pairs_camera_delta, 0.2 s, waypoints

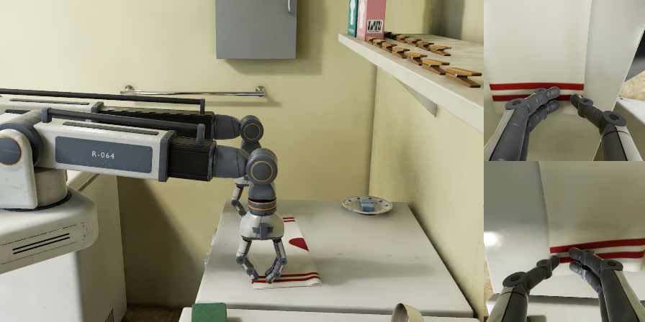R 43 245 1131, 1 96 29, 100 -2 4, 13, tips 0 -15 145, 12 15 147, -12 15 147. L 27 149 1451, 1 96 28, -100 3 -4, 15, tips 0 17 146, 12 -14 146, -12 -14 146. Camera 575, -1 -96 -28

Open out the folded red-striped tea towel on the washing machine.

R: position x=+0 y=+2 z=+1 rotation rx=+0.0 ry=-0.1 rz=+0.1 grip=+2 thumb thumb_x=+0 thumb_y=-2 thumb_z=+1 index index_x=+0 index_y=+0 index_z=+0 middle middle_x=+0 middle_y=+0 middle_z=-1 | L: position x=-2 y=+3 z=+1 rotation rx=-0.2 ry=-0.4 rz=+0.8 grip=+5 thumb thumb_x=+0 thumb_y=+5 thumb_z=+1 index index_x=+0 index_y=+0 index_z=+0 middle middle_x=+0 middle_y=+0 middle_z=+0
